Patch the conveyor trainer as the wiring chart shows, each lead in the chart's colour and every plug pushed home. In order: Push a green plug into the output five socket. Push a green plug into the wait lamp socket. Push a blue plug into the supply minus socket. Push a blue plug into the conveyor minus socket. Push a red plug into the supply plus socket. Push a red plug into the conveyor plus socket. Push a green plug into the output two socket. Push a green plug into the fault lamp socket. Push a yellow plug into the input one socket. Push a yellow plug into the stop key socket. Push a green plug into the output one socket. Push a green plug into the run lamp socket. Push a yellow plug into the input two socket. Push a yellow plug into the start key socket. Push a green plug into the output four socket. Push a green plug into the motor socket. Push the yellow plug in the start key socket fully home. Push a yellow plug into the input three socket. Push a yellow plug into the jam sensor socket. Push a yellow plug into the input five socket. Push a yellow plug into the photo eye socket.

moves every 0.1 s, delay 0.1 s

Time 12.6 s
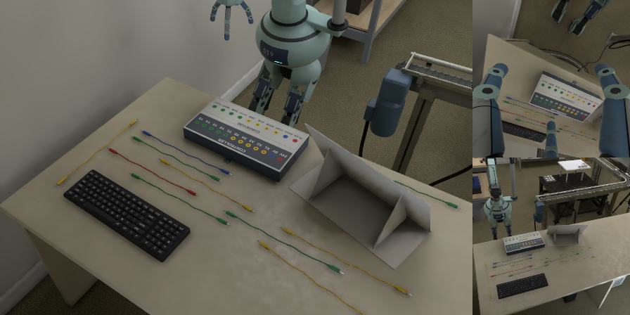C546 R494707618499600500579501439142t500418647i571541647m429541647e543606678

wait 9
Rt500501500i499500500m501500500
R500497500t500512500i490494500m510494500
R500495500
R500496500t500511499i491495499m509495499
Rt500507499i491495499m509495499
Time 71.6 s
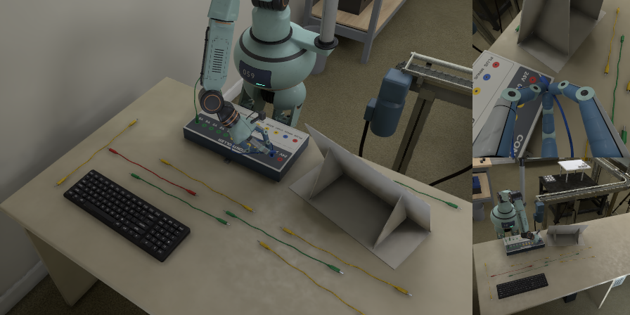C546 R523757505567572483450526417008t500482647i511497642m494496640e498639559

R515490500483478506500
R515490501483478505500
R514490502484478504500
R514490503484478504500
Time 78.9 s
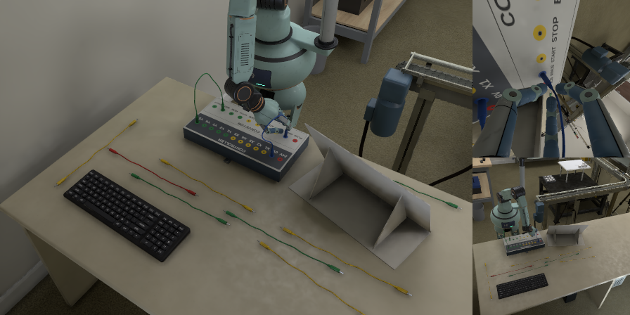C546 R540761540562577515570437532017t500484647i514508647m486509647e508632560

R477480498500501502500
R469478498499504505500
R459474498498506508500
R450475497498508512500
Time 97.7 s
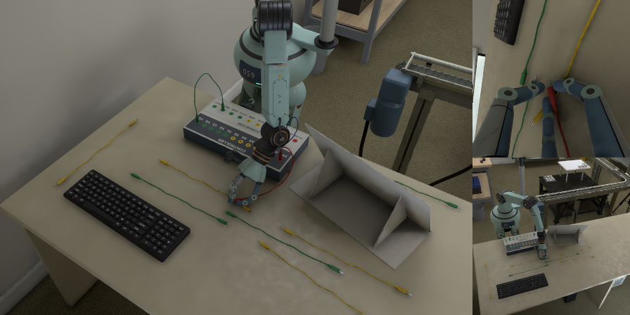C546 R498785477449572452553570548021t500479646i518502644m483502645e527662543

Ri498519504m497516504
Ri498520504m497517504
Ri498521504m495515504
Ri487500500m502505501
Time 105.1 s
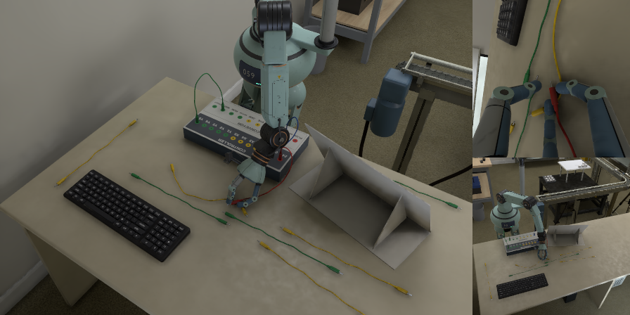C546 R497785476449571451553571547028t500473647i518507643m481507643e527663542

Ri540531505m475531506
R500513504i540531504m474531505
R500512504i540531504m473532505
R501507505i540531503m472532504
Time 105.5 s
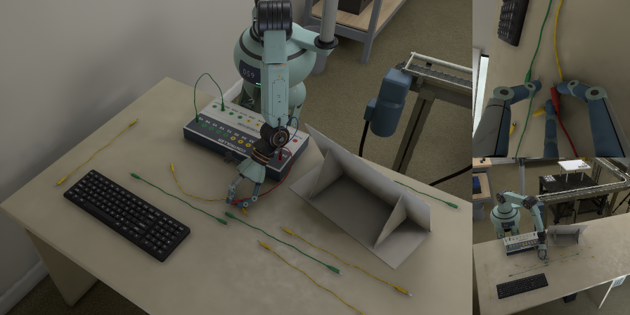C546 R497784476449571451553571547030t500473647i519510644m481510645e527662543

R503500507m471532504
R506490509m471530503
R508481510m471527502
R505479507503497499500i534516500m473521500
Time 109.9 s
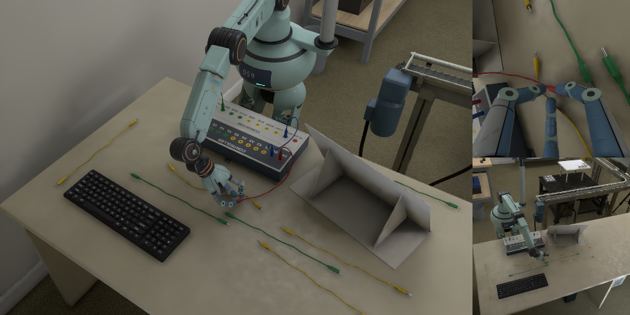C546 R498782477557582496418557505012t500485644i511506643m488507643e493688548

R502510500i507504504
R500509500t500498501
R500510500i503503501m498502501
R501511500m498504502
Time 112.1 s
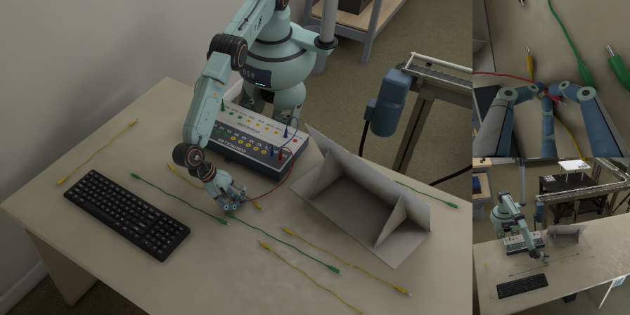C546 R499786477557582496418557506011t500479647i510500641m490500641e494691548

R499474505500511500500i489500495m512500494
R497476512500517500500i488497494m514497492
R496481521500521500500i486497493m515496490
R495487527500524500500i486497492m516496489
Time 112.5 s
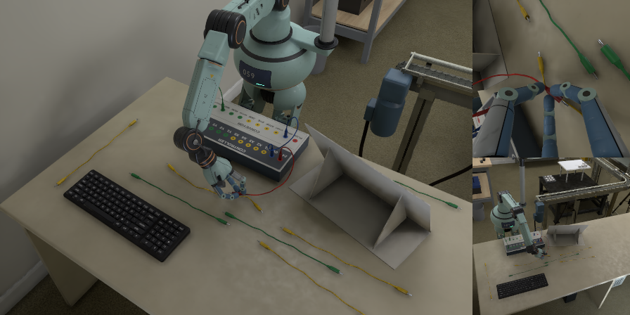C546 R499777480555582485421557521011t500479647i510501642m491501641e492674549

R495492531500526500500i485497492m517496489
R494496533501528500500m517496489
R494502533501526500500
R495507531501523500500
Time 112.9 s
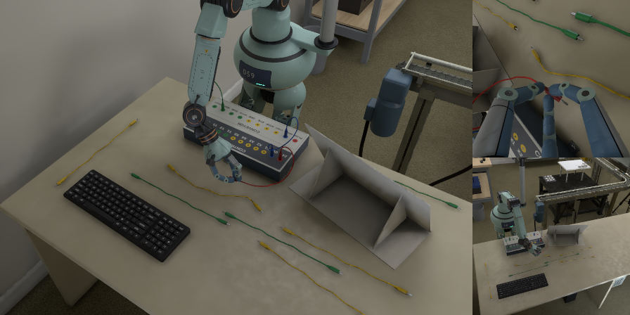C546 R496774494543582462438558553010t500479647i510499641m491500641e490650558

R497515523501517500500
R498522512501510500500
R499524505501505500500
R500520502
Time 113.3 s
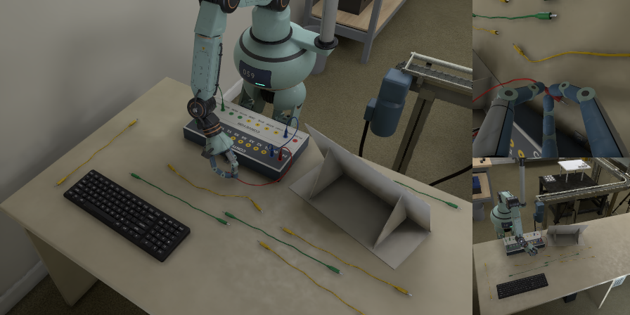C546 R494781501536582456448557563010t500479647i510499641m491500641e488650558

R501511500
hold
R500500500
hold
R500500500500501500500i489498494m512497492
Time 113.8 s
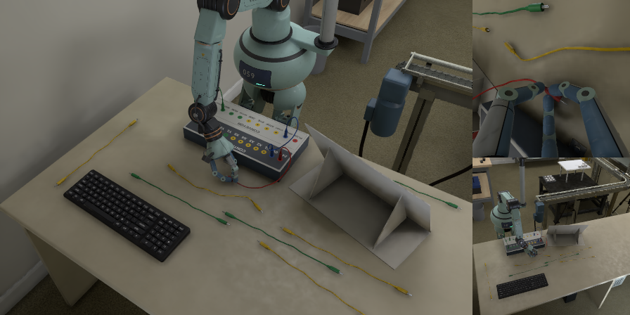C546 R495785501536582456448557564010t500479647i510499641m491500641e487654557

Ri496500498m505499498
Rt500499500i501501500m499501500
Rt500496500i503502500m497502500
Rt500494500i504503500m496503500
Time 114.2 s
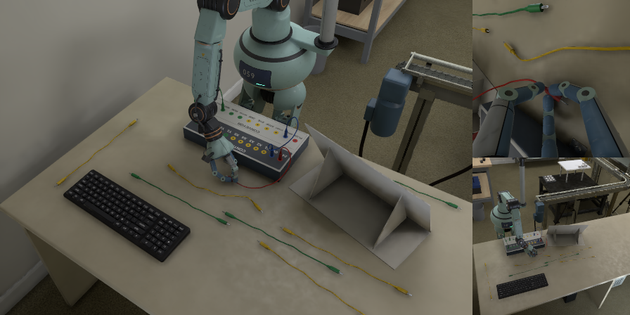C546 R495785501536582455449557564011t500479647i510499641m490500641e488654557

Ri510509503m491508503
Ri509510505m491509505
Ri508509505m492509505
Ri505506503m495506503
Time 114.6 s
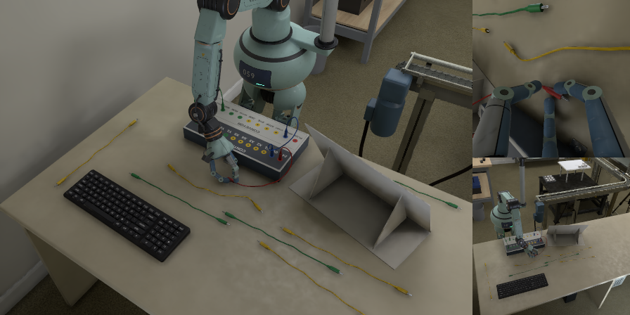C546 R495785501536582455449557564026t500473647i518506644m483507643e488654557

Ri505507503m494506503
Ri506508503m494507503
Ri507509503m493508503
Ri508510503m492509503
Ri508510503m492509503
Ri508511503m492509503
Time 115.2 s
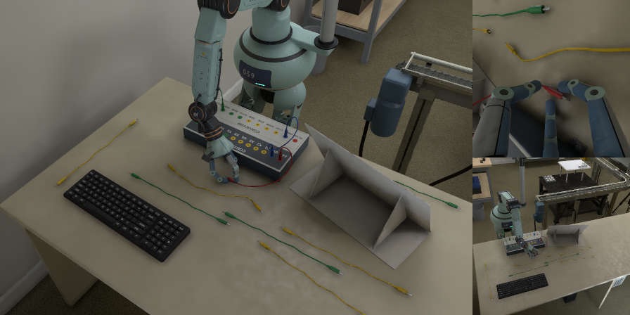C546 R495784501536582455449557564032t500473647i520510645m479510645e488653557

R500503501i508511503m492510503
R500501501i509511504m492510504
R499495501m492510504
R498488503i508510503
R496478505500500500500
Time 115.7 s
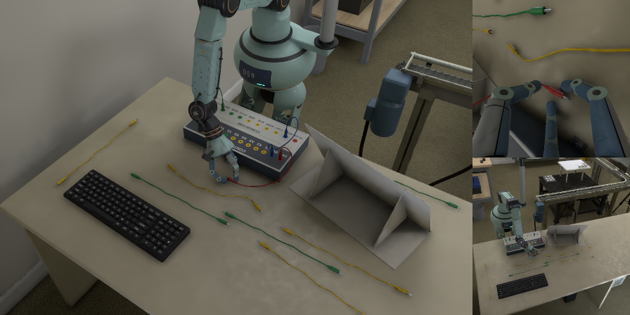C546 R494783501536582455449557564041t500473647i525515647m475515648e488652557

R494470506i498497499m502497499
R497474504501504498500i495493498m505494498
R500482500501509496500i494493498m505494498
R501489499503516493500
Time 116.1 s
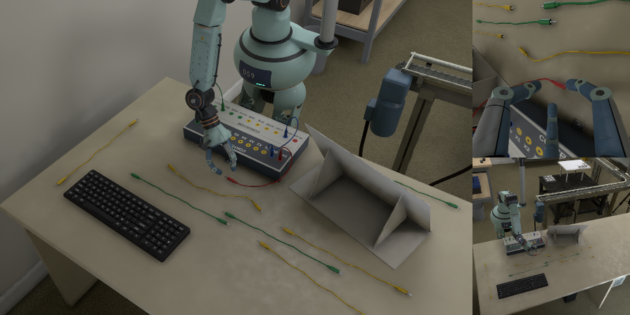C546 R493772503535582454451558566045t500473647i527518648m473517648e488643562

R500492500504522490500m502498499
R500493500504525488500i499499500
R500493500504526488500
R501494499504526488500
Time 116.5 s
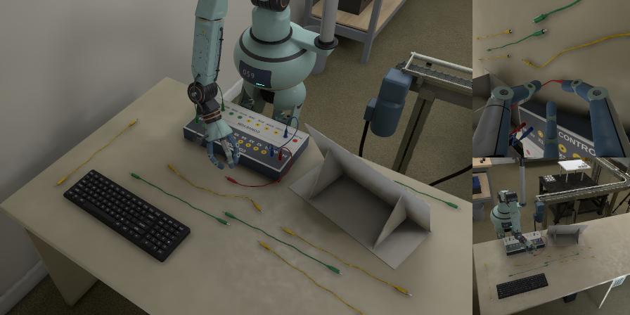C546 R493768503532579448481559579038t500473647i523514647m477514647e490639564

R501495500504526488500
R501495500504526487500
R501495499504526487500
R501496499503525487500
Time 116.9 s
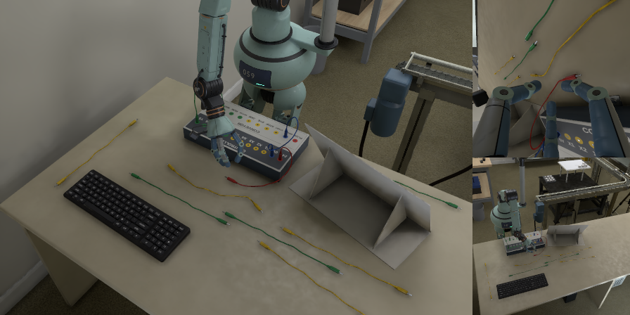C546 R493765502525577442524553581038t500473647i523514647m477514647e492636564

R501497499503523489500
R501498500502514493500
R501499500
R500500500500501500500
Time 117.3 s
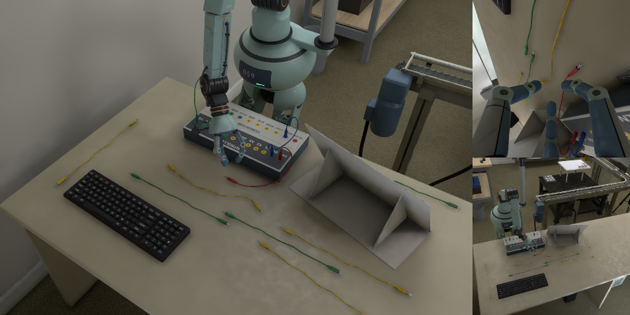C546 R493764502518576438556544570038t500473647i523514647m477514647e494634564

hold
hold
R501499499501510495500
R503498498502520489500
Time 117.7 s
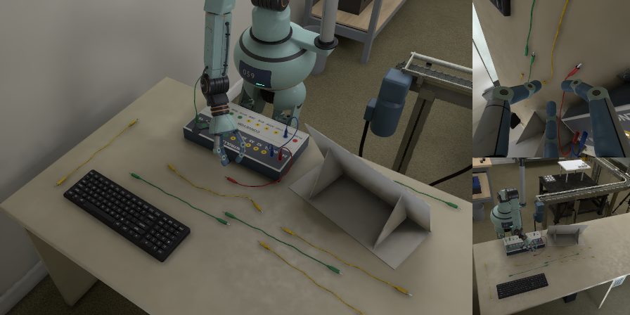C546 R493764502517576438559543569038t500473647i523514647m477514647e495634564

R504497497503524488500
R504498496505526489500
R504498496509526491500
R505498496512524494500
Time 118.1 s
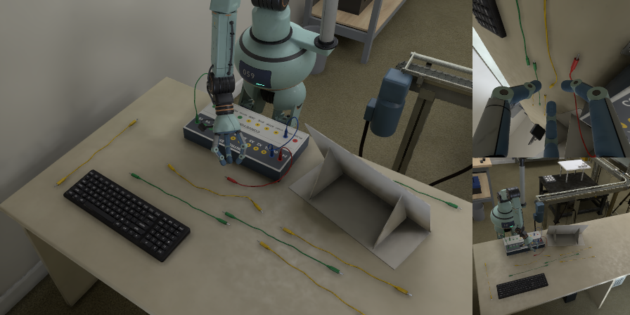C546 R494763501509577437583529547038t500473647i523514647m477514647e498632563

R506499494516521497500
R507500493520518499500
R507500492521517501500
R506500492521518504500
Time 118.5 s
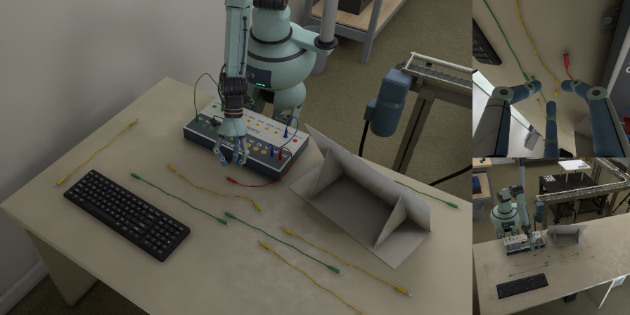C546 R497763499495591459597515520038t500473647i523514647m477514647e510629561

R506501492520519506500
R506501491519520508500
R506503492518521510500
R506504493516521511500
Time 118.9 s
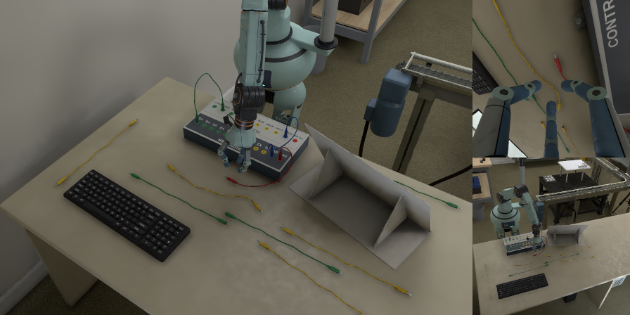C546 R499764496481597486598519499037t500473647i523514647m477514647e517634556

R506506493515522513500
R505507494513522514500
R505508495511522515500
R505508495510522515500
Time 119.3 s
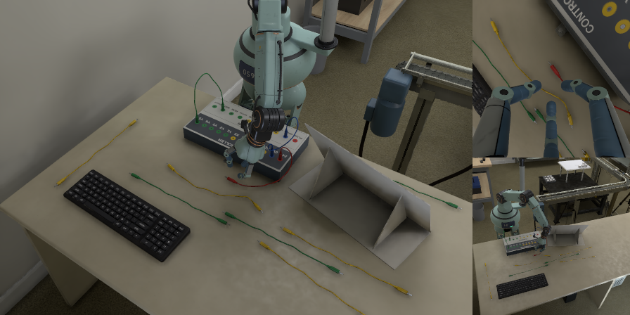C546 R501766494463591520586541471037t500473647i523514647m477514647e526654545

R503510496508523516500
R502511497506523516500
R501512498504519513500
R500514499502514510500
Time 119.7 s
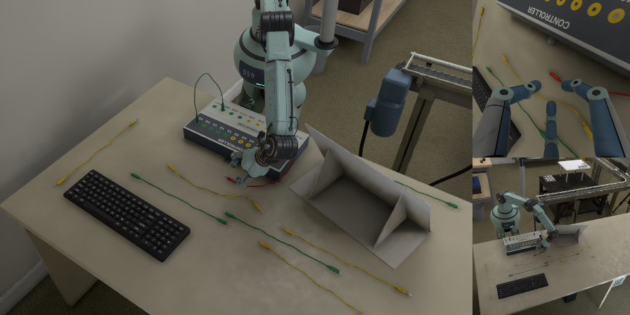C546 R502769493455580541564560453037t500473647i523514647m477514647e529673540

R499516501501507506500
R499517501
R500511500
R500504500500500500500
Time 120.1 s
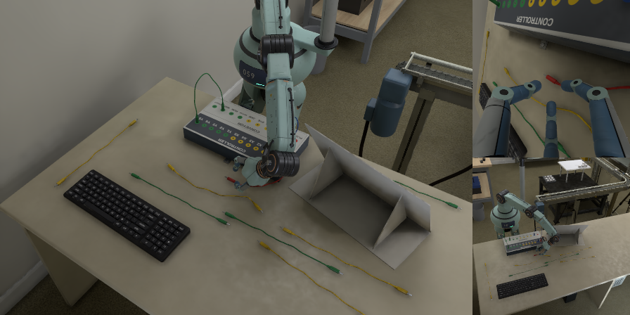C546 R502775493454574548552567446037t500473647i523514647m477514647e531689540

hold
hold
R498503502498497499500t500511500i491495500m509495500
R496506504497493497500t500508497i489494496m510494496
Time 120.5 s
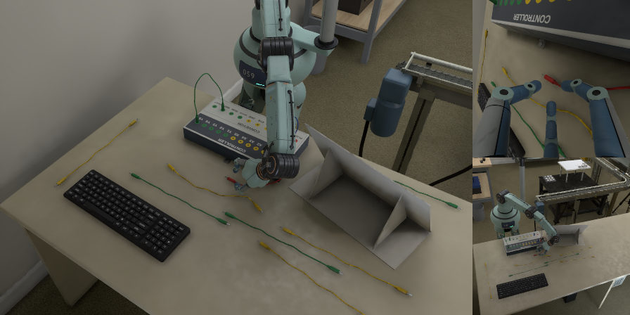C546 R502776493454575548552567446037t500473647i523513647m477513647e531690540

R494508507495489494500t500504500i496498500m503498500
R493510509494487493500t500502500i498498500m503498500
R491511510496491495500t500512495i486492493m514492493
R490512509498496498500t500503501i498498501m502499501
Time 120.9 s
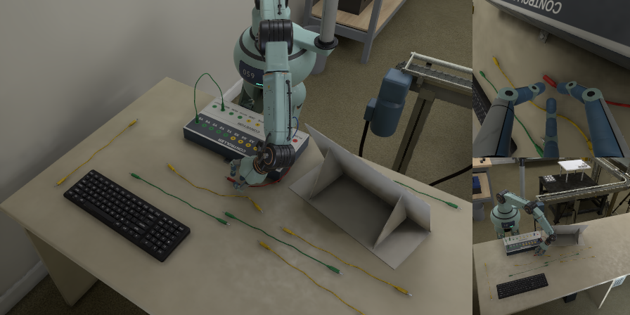C546 R499780496453581535565559452021t500481646i516509646m484509646e529676540

R493512505t500507497i490494495m509495495
R498511501t500514493i483490488m517490489
R500511500t500497501i504503502m496502502
R500511500t500493504i507506505m494505505
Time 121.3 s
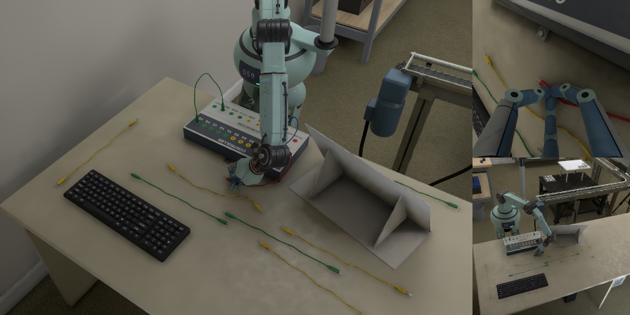C546 R497785497453582533566558452001t500492642i508502643m492502642e527675540

R500513501t500491505i508508505m492507505
R499515502t500493504i507508504m493507504
R498515502t500495503i508510505m492509505
Ri509512506m491511506
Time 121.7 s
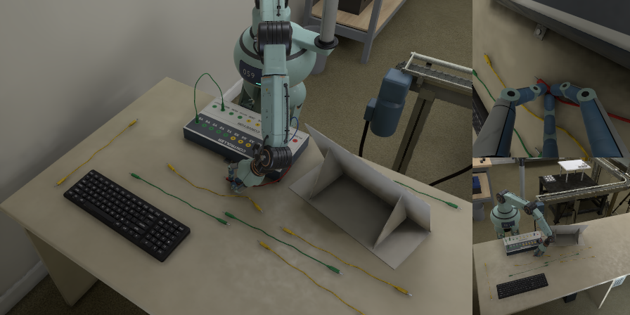C546 R498786497452581533566558452009t500482647i510501643m490501643e528678540

Ri510513507m489513507
Rt500502501i511514507m488514508
Rt500503500i513516507m487516508
Rt500504500i514517508m486517508
Rt500505499i514518508m485519508
Ri485496492m514496492
Ri482494488m518493488
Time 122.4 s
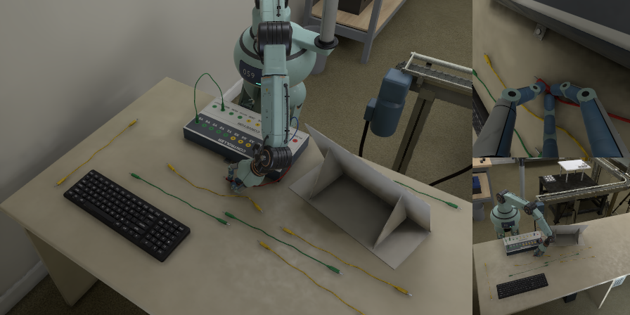C546 R498786497452581533566558452010t500480648i510501643m491502643e528678540

hold
R497513503i483495489
Ri484496489m516496489
Ri483496488
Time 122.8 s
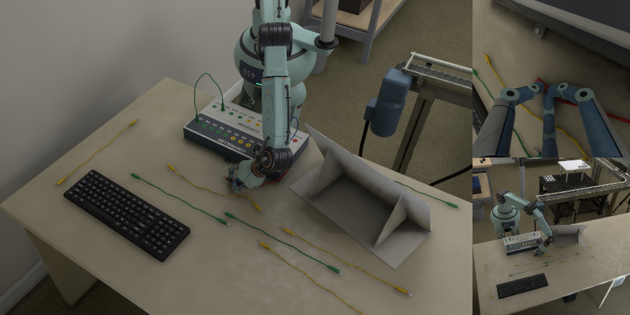C546 R498786497451581534565559453008t500478649i507498641m493498641e528679540

Rm516495488
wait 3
R498499505
R500483506498502498500
R502462505493508502500
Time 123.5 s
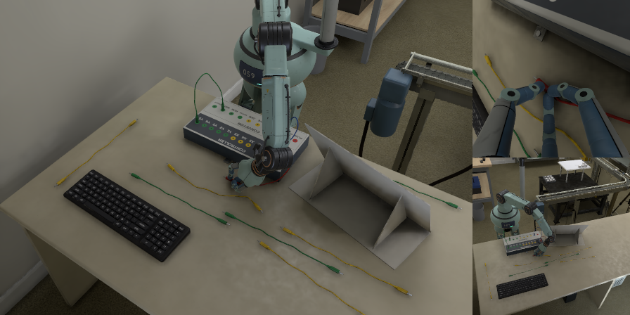C546 R498785498452581534565559453007t500480649i507498641m493498641e528678540

R507448505488513507500t500504499
R508446505485517510500
R507450505484519510500t500503499
R507454504483520510500
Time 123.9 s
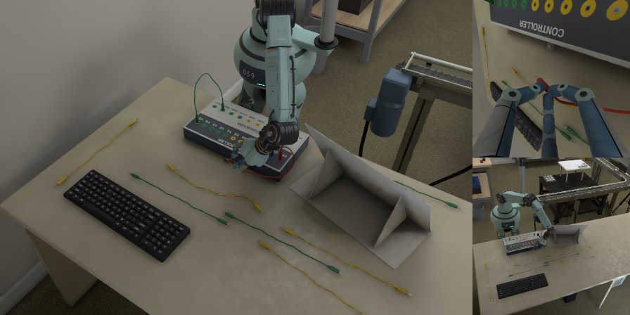C546 R500761500449582527544552427007t500480649i507498641m493498641e530651546

R506458504483519509500
R506462504483519508500
R505464504483519508500
R505465504482519508500
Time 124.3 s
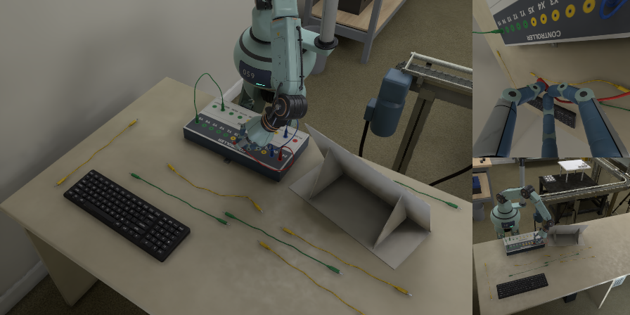C546 R503746502446582521518536408007t500480649i507498641m493498641e532639552

R506466505482519507500
R508467506481519506500
R511469508481519506500
R515471511480519505500
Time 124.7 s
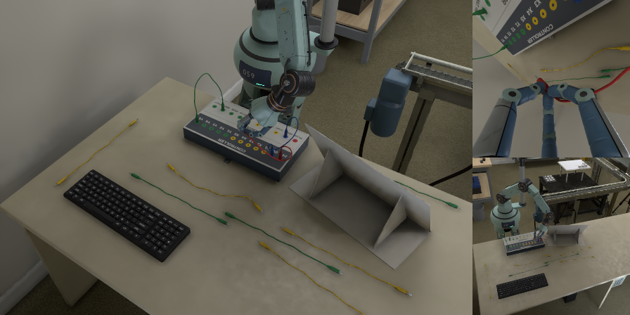C546 R506731504443581513488508401007t500480649i507498641m493498641e533627560

R519473513480518505500
R524477516481517505500
R528482519481516504500
R529488521481515503500
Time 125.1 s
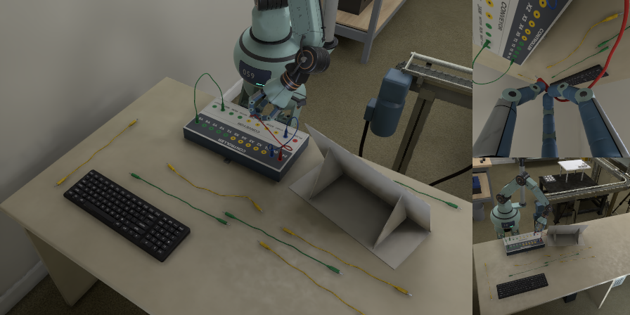C546 R516719511439579503461474412007t500480649i507498641m493498641e539614573

R531493522482515502500
R532497523483514502500
R533500524483513501500
R533504524483512501500
